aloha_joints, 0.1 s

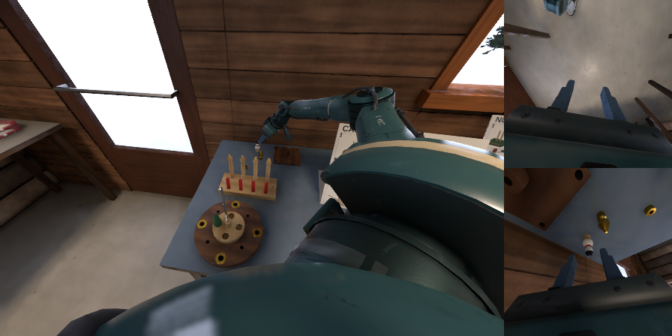R joints 87 69 -112 61 -65 40 154, 553 -565 89, 49 7 -87, -14 99 0, 44. L joints 25 106 -17 110 107 -93 26, 328 469 284, 0 0 -100, -20 98 0, 50. Torso joints 394. Base. Head -43 43. Camera 90 -56 547, 53 -49 -69, -68 -73 0
[0.431, 1.849, -0.288, 1.921, 1.867, -1.629, 0.457, 0.45, 1.523, 1.205, -1.949, 1.067, -1.134, 0.707, 2.688, 0.40, 0.394, 0.000, 0.000, 0.000, -0.749, 0.758]

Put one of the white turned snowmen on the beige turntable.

[0.429, 1.848, -0.286, 1.920, 1.867, -1.630, 0.458, 0.45, 1.496, 1.183, -1.941, 1.032, -1.108, 0.698, 2.662, 0.40, 0.394, 0.000, 0.000, 0.000, -0.749, 0.758]
